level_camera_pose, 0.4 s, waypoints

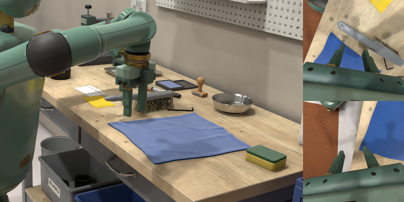R -22 415 1217, 0 100 0, 58 0 81, 49. L -52 448 1541, 0 100 1, 58 -1 82, 48. Camera 1459, 2 31 95, 100 -5 0
R495604554500600500558500581049 L487612635500600501558499582048

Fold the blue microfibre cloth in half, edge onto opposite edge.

R510624552500600500589500545036 L476625615500600500589501545036
